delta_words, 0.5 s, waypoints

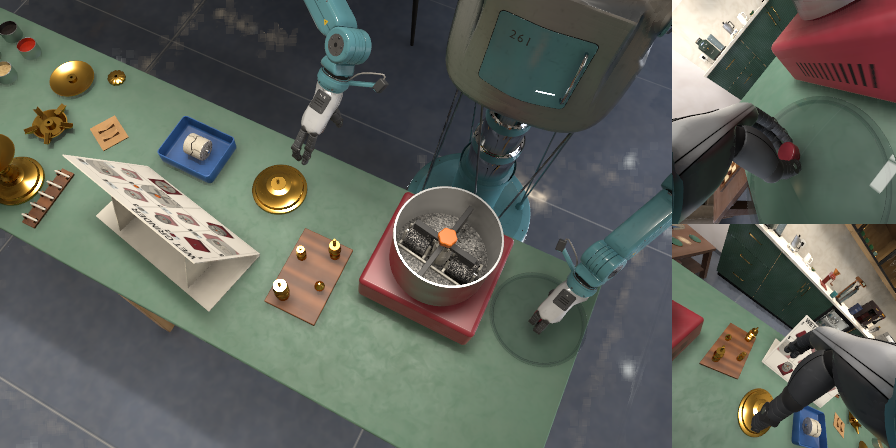R -48 1038 654, 0 100 0, -66 0 -76, 96, tips 16 -12 123, 21 106 124, 4 107 125. L 469 1327 342, 0 100 0, 67 0 75, 24, tips 15 -26 124, 21 -65 125, 4 -65 125. Base. Camera 1360, -1 92 40, 100 2 0

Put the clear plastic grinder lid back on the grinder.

R near 1 cw 1 close 1t500500501i500500501m500499500 L up 22 tipaway 0 close 15t502479494i499515496m501507498 B500500500
